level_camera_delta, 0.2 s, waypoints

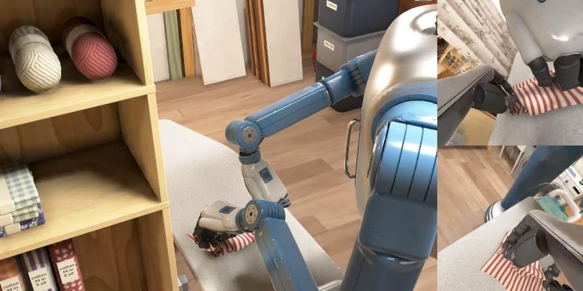R 85 1099 1321, -18 96 19, 67 27 -69, 0, tips 21 51 175, 30 68 177, 6 66 176, -18 70 173, -39 73 155. L -50 1104 1207, -19 96 19, 71 27 -65, 0, tips 26 -71 173, 30 -91 177, 6 -69 178, -18 -77 173, -39 -80 155. Camera 2028, -3 54 84, 100 5 0

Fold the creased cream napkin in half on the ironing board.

R499500501500502500500t502509497i499492497m500499499r500500500 L499499500500500500500t496493497i500505499m500504498r500499500l500500500
